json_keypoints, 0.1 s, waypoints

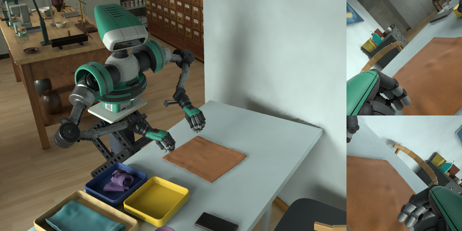R 382 -81 61, 35 13 -93, 86 36 37, 22, tips 15 28 125, 21 65 125, 4 65 125, -13 66 121, -27 67 109. L 392 142 61, 35 -12 -93, -86 35 -37, 22, tips 15 -30 124, 21 -66 124, 4 -67 125, -12 -64 122, -28 -66 109. Base. Camera 1377 -1274 1075, -55 69 -47, 80 60 -6
{"right": {"points": [340.6, -96.4, 172.3, 364.3, -88.7, 53.1, 400.4, -73.6, 68.6], "thumb": [14.9, 28.2, 124.6], "index": [21.1, 65.1, 125.2], "middle": [4.2, 65.4, 125.2], "ring": [-12.5, 65.5, 121.4], "little": [-27.3, 67.4, 109.1]}, "left": {"points": [350.2, 156.5, 172.7, 374.2, 149.4, 53.5, 410.3, 134.5, 69.1], "thumb": [14.9, -29.6, 124.3], "index": [20.8, -65.8, 124.5], "middle": [4.1, -67.4, 125.3], "ring": [-12.3, -64.1, 121.8], "little": [-27.9, -66.3, 109.2]}, "base": [0.0, 0.0, 0.000]}

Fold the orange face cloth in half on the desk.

{"right": {"points": [342.8, -98.9, 174.6, 358.8, -92.2, 53.7, 398.5, -75.3, 68.5], "thumb": [14.9, 27.5, 124.8], "index": [21.1, 65.5, 125.3], "middle": [4.2, 65.8, 125.2], "ring": [-12.5, 65.8, 121.4], "little": [-27.2, 68.1, 109.5]}, "left": {"points": [352.6, 159.2, 174.6, 369.1, 152.6, 53.6, 410.2, 135.3, 69.4], "thumb": [14.8, -26.8, 124.4], "index": [20.6, -66.8, 125.6], "middle": [4.1, -67.3, 125.5], "ring": [-12.3, -67.1, 121.6], "little": [-27.1, -68.6, 109.1]}, "base": [0.2, 0.0, 0.000]}
